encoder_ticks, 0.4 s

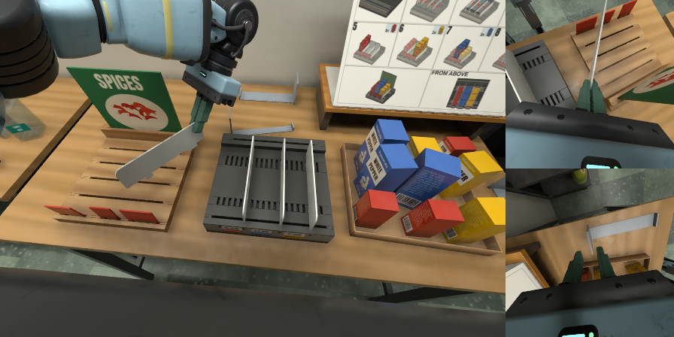R joints 129 71 -99 72 93 -93 93, 511 -577 952, 0 0 -100, -100 2 0, 26. L joints 134 9 -119 63 -59 110 7, 524 155 960, -45 38 -81, 64 77 0, 2. Torso joints 390. Base. Camera 193 6 1283, 58 5 -81, 8 -100 0
3518,2851,926,2873,3104,990,3102,26,3569,2145,692,2761,1377,3305,2126,2,390,0,0,2048

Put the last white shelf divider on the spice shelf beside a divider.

3518,2851,926,2873,3104,990,3102,26,3547,2132,708,2687,1455,3313,2270,0,390,0,0,2048
